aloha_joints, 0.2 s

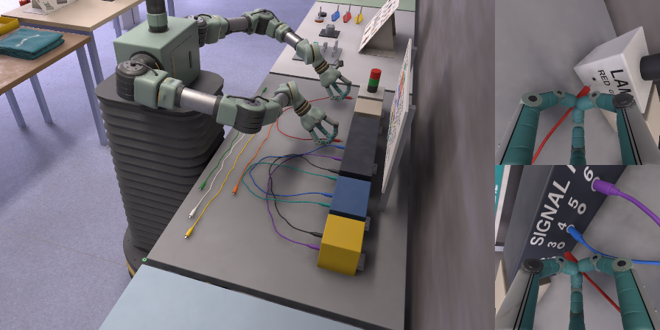R joints 80 -1 -99 81 60 -93 -61, 637 95 40, 73 2 -68, -68 -3 -73, 1, tips 0 -7 130, 9 3 133, -9 3 133. L joints 76 65 -91 93 65 -46 -124, 634 430 41, 70 -2 -71, 71 -3 70, 2, tips 0 7 130, 9 -4 133, -9 -3 133. Torso joints 350. Base. Camera 733 -1167 896, -25 74 -62, 95 32 1
[1.329, 1.142, -1.591, 1.631, 1.130, -0.803, -2.162, 0.01, 0.000, 0.007, 0.130, 0.009, -0.004, 0.133, -0.009, -0.003, 0.133, 1.395, -0.020, -1.723, 1.409, 1.054, -1.615, -1.061, 0.01, 0.000, -0.007, 0.130, 0.009, 0.003, 0.133, -0.009, 0.003, 0.133, 0.350, 0.000, 0.000, 0.000]

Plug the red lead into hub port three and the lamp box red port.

[1.333, 1.119, -1.592, 1.591, 1.147, -0.794, -2.187, 0.00, 0.000, 0.004, 0.128, -0.002, 0.001, 0.124, 0.002, 0.001, 0.124, 1.403, -0.028, -1.701, 1.346, 1.105, -1.565, -1.143, 0.00, 0.000, -0.002, 0.127, -0.002, -0.001, 0.124, 0.004, -0.002, 0.124, 0.350, 0.000, 0.000, 0.000]
